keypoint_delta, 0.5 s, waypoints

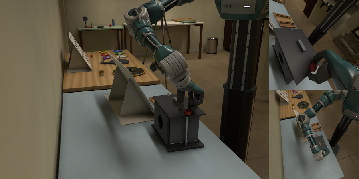R 186 410 914, 0 100 -1, 73 1 68, 37, tips 15 21 125, 23 73 126, 6 73 125, -10 40 66, -21 39 60. Base. Camera 575, -1 33 94, 100 2 0

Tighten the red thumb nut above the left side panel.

R501500500553499489445499512t500500500i500500500m500500500r500500499l501500499 B500499500
